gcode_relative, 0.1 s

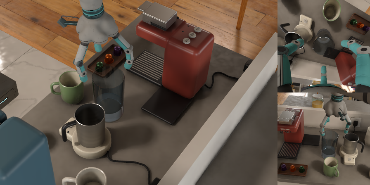R 503 283 233, 11 5 -99, 14 99 7, 133, tips 0 -82 180, 64 37 180, -64 37 180. Camera 1156 -525 1196, -37 58 -73, 82 57 3

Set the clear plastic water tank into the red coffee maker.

G91 G1 X3.1 Y0.8 Z-7.3 A0.3 B-0.3 C-0.1 S124.7
M100 (thumb) 0.0 9.3 0.8
M100 (index) -13.2 -7.8 1.5
M100 (middle) 14.2 -7.9 0.5
